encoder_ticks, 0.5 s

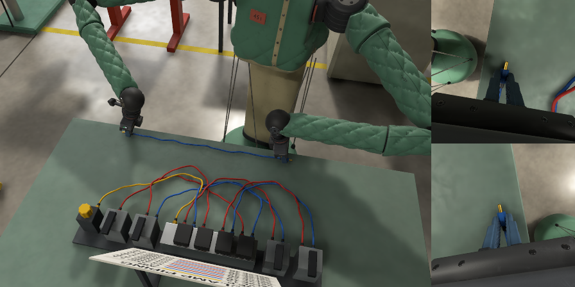R joints 74 68 -99 122 -119 84 -43, 598 -404 874, 5 -25 -97, -98 -21 0, 12. L joints 69 53 -99 136 -116 97 9, 460 214 874, -6 25 -97, 97 22 0, 12. Torso joints 754. Base. Camera 1284 293 1991, -55 -25 -79, -41 91 0
2888,2827,925,3441,692,3003,1558,12,2828,2647,920,3594,727,3147,2153,12,754,0,0,2048

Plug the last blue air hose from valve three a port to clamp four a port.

2911,2833,947,3471,721,3041,1560,0,2856,2636,951,3615,780,3180,2168,0,754,0,0,2048
